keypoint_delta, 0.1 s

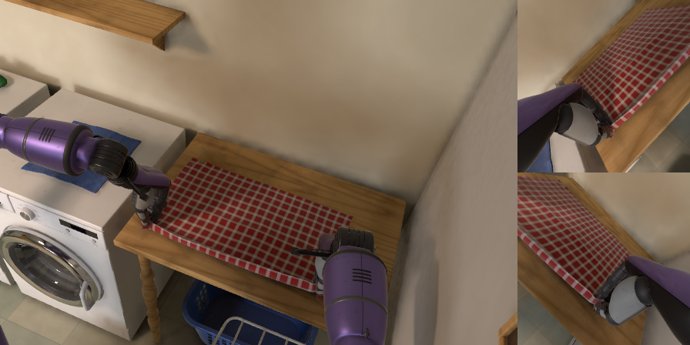R 303 1185 728, -4 98 -20, 19 21 96, 0, tips 26 63 216, 36 87 219, 7 83 218, -22 88 213, -48 91 191. L -254 1184 941, -11 98 -17, -54 -20 -82, 0, tips 27 -71 218, 37 -93 220, 7 -89 220, -22 -89 213, -48 -92 191. Camera 1222, 7 70 71, 100 -9 0

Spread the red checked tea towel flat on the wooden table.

R501498502500500500500500500t502517495i499487495m500498498r500500500l500501500 L501498502t503474491i498515494m501509496l500500500
